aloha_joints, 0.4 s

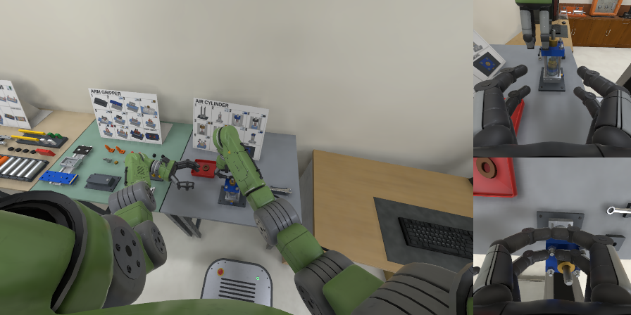R joints -36 17 41 45 134 128 -104, 499 106 148, 0 0 -100, 7 -100 0, 0, tips 18 -7 130, 18 5 130, -18 11 130, -18 -12 130. L joints 39 18 37 14 134 -165 41, 461 259 160, 0 -97 -26, -100 0 0, 72, tips 18 44 147, 18 -44 147, -18 -43 147, -18 44 146. Torso joints 826. Base. Camera 106 13 843, 58 8 -81, 14 -99 0
[0.673, 0.319, 0.651, 0.244, 2.344, -2.878, 0.722, 0.57, 0.018, 0.044, 0.147, 0.018, -0.044, 0.147, -0.018, -0.043, 0.147, -0.018, 0.044, 0.146, -0.626, 0.291, 0.714, 0.780, 2.346, 2.233, -1.813, 0.00, 0.018, -0.007, 0.130, 0.018, 0.005, 0.130, -0.018, 0.011, 0.130, -0.018, -0.012, 0.130, 0.826, 0.000, 0.000, 0.000]

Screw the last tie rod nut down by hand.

[0.673, 0.317, 0.653, 0.244, 2.344, -2.878, 0.722, 0.57, 0.018, 0.044, 0.147, 0.018, -0.044, 0.147, -0.018, -0.044, 0.147, -0.018, 0.044, 0.147, -0.623, 0.295, 0.710, 0.776, 2.348, 2.230, -1.814, 0.12, 0.018, -0.016, 0.131, 0.018, 0.015, 0.131, -0.018, 0.016, 0.130, -0.018, -0.016, 0.130, 0.826, 0.000, 0.000, 0.000]
